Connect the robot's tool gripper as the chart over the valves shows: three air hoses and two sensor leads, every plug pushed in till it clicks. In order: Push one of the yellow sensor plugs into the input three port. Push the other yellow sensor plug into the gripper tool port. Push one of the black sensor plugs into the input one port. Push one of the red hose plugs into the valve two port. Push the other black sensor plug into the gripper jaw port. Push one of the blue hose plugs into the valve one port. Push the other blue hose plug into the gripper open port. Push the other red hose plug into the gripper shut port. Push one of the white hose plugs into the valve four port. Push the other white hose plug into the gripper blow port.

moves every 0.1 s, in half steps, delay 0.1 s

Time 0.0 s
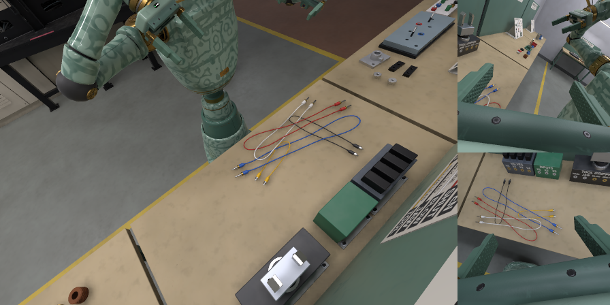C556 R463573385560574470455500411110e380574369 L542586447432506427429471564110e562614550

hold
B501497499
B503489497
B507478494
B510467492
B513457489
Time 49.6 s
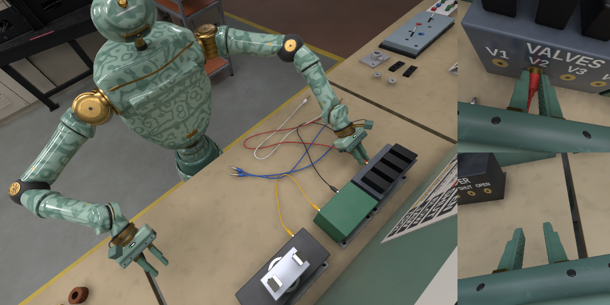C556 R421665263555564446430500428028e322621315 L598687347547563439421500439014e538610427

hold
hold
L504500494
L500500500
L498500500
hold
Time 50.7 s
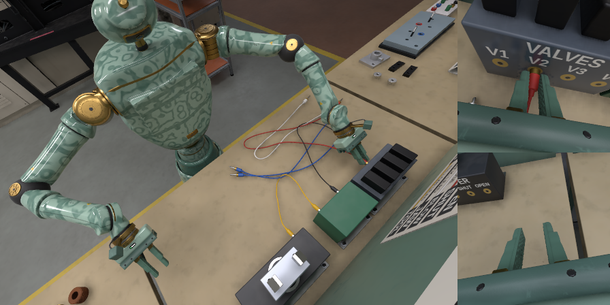C556 R421665263555564447430500428028e322621315 L598688346548563438421500439014e539611430

L498500500500500500514
hold
hold
hold
L500496504
L491484514
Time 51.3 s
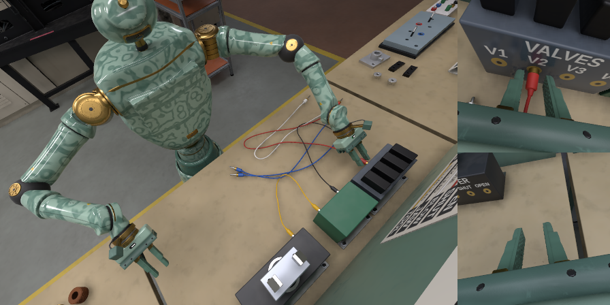C556 R421665263555564447430500428028e322621315 L598688346548563438421500439028e539611430

L483472525
L478466543
L475462557
L481468573498500500500e508486594
L488478586e499494604
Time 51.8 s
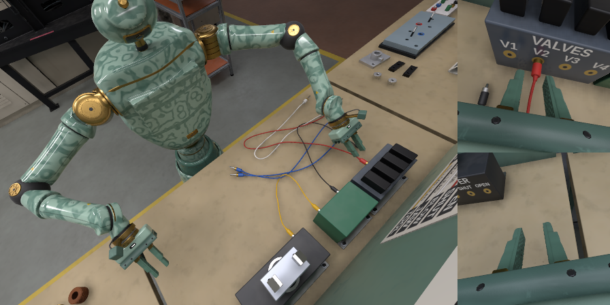C556 R421665263555564447430500428028e322621315 L594681355548563439421501439028e541605443

L498492592
L506502588498500500500
L513518575
L515528555
L517532529500498498500
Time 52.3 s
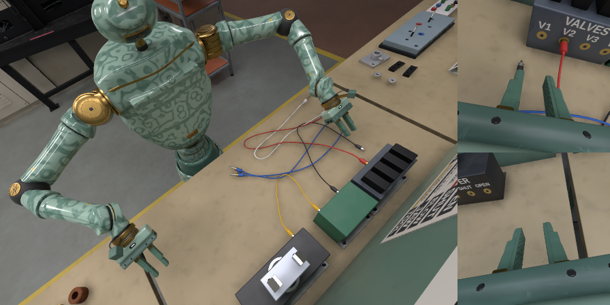C556 R421665263555564447430500428028e322621315 L594679378548561438421500438028e540606466

L512530509
L506518500
hold
L500500500
hold
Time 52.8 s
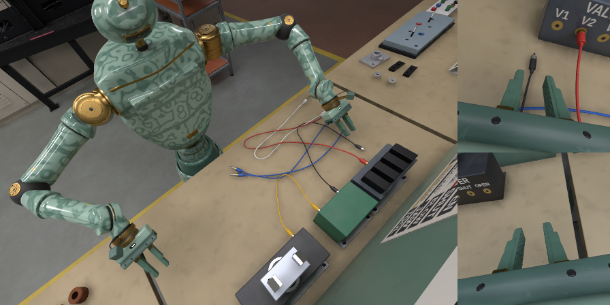C556 R421665263555564447430500428028e322621315 L596686381550561438422500438028e540610467

L500500498
L509508488
L519518477
L528526467500498500500
L530530463
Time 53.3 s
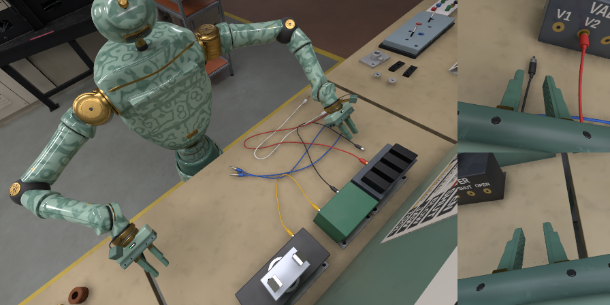C556 R421665263555564447430500428028e322621315 L599688377549561438422500438028e540612463

L528532467498498500500
L523532473
L515528483500498500500
L508522490
L504510496
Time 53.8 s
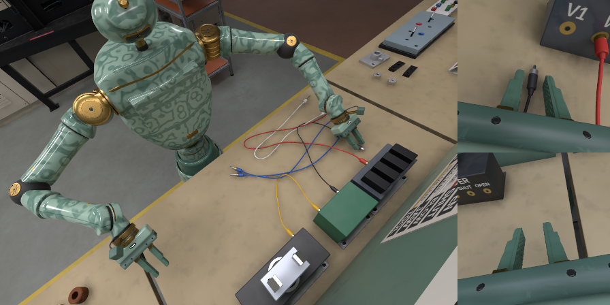C556 R421665263555564447430500428028e322621315 L605697370550561438423499437028e540620449

hold
hold
L500500500500500500472
hold
hold
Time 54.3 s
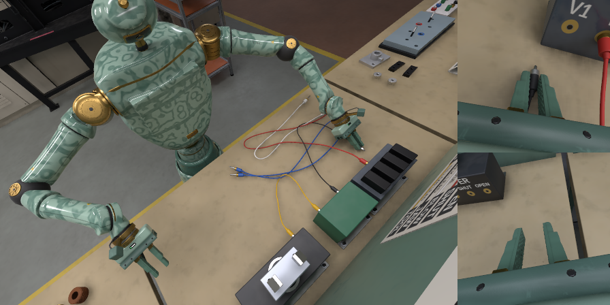C556 R421665263555564447430500428028e322621315 L606698369550561438423499437013e539622448

hold
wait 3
L500476500
L498452500
L490432494
L477426483
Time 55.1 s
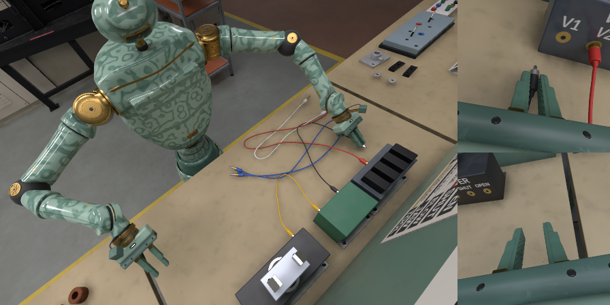C556 R421665263555564447430500428028e322621315 L606693369550561439423500436012e540617449

L454440466
L430462449
L419482438
L415494436
L413498436
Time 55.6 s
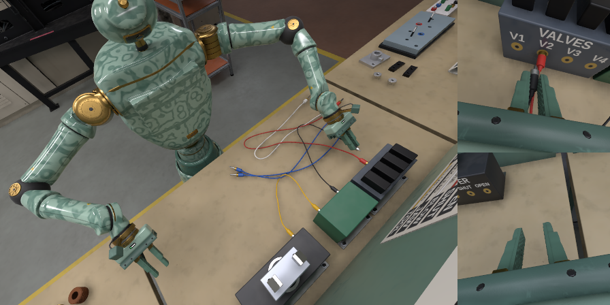C556 R421665263555564447430500428028e322621315 L589680357550561439423500436012e542605449

L415498436
L415500438
L413500436500502500500
L415498436
L415500438
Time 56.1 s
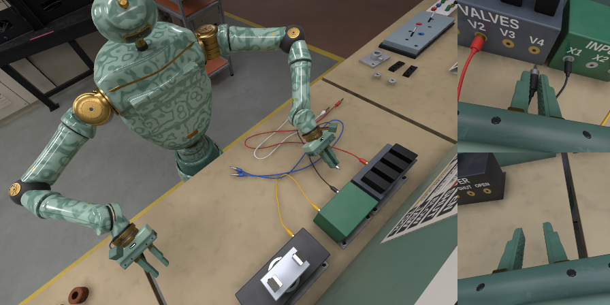C556 R421665263555564447430500428028e322621315 L566680340550561438422500437012e541608437

L415500438
L415500438
L415500436
L415498436
L415498438
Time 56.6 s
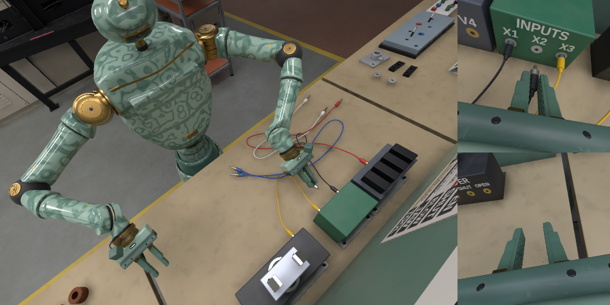C556 R421665263555564447430500428028e322621315 L543680323550561438422500437012e535611420

L413500438e459510430
L413500438498502500500e453508428
L415498438
L415498438
L415500438
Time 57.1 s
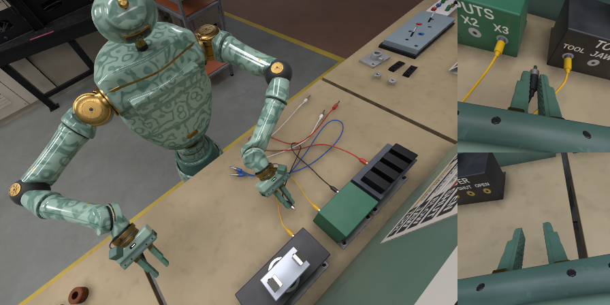C556 R421665263555564447430500428028e322621315 L519681306549561438422500438012e523614401

L421502434
L431506431
L457516434500502500500
L483522439
L504520454
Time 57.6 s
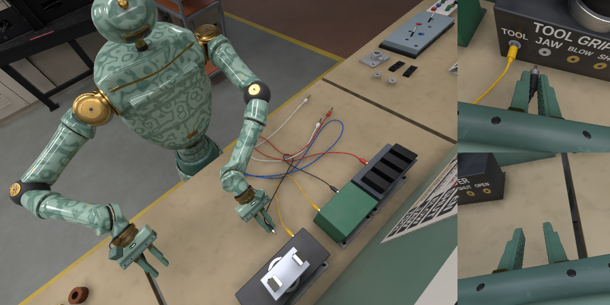C556 R421665263555564447430500428028e322621315 L502684288549561438422500438012e504620385

L513516471
L511508486
L504502496
hold
L502500502
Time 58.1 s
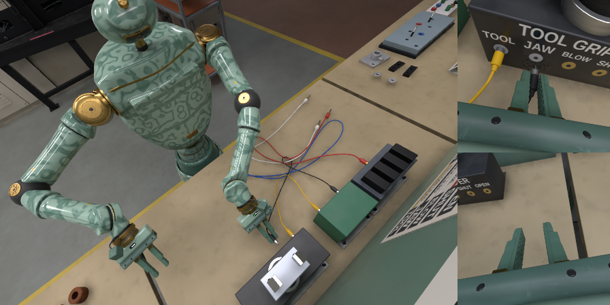C556 R421665263555564447430500428028e322621315 L504686282549561438421500438012e495624381

hold
hold
hold
L502500502
hold
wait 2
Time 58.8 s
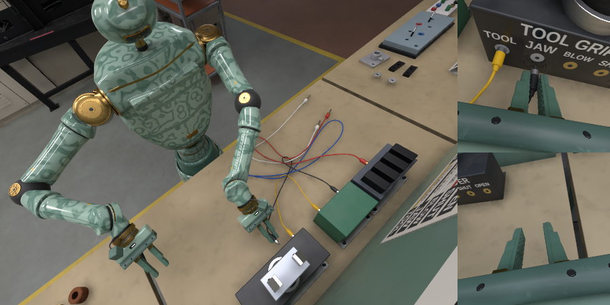C556 R421665263555564447430500428028e322621315 L504687283549561438421500438012e495624381

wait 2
L504498496498502498500
L506500490498504498500
L507500488
L509498488
L508498490
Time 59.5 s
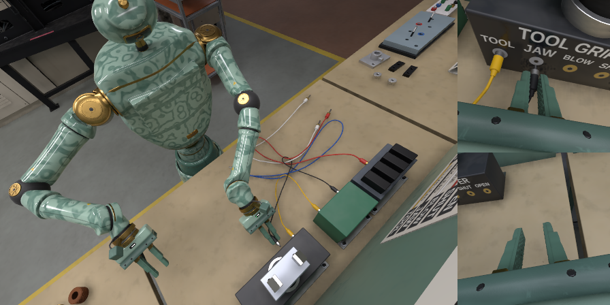C556 R421665263555564447430500428028e322621315 L505687281548560436420500440012e494625381

L508498490
L508498490
L511498488498500498500
L513498487
L513498485
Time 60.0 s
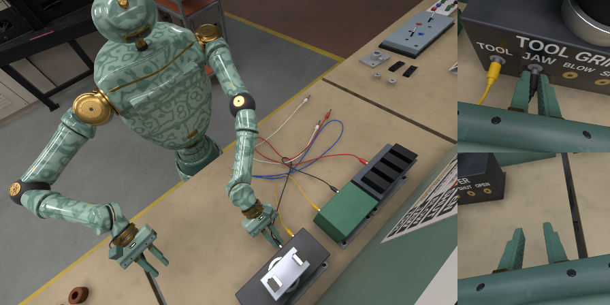C556 R421665263555564447430500428028e322621315 L507687278548561437420500440012e490626380

L513498487
hold
hold
hold
hold
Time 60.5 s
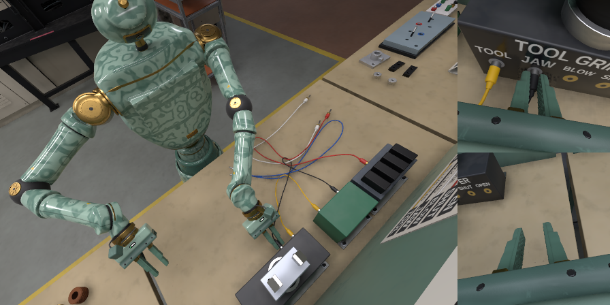C556 R421665263555564446430500428028e322621315 L508687277548561437420500439012e487627379

hold
L504498496
L500500500
L498500502
hold
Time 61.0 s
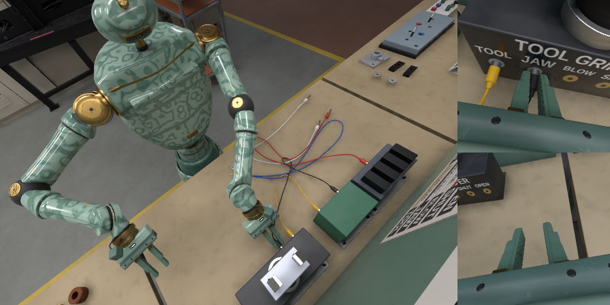C556 R421665263555564447430500428028e322621315 L508687278549560436420500439012e489626379

hold
hold
L498498500500500500516
hold
L500498502
hold
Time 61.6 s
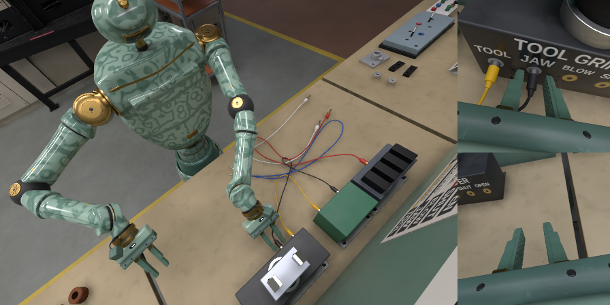C556 R421665263555564447430500428028e322621315 L507687277549559436420500440028e489627379

L500496502500502500500
L489486512500508500500
L479472527502516500500e569460519
L472466541502522502500e585450530
L472468549502528502500e584454538
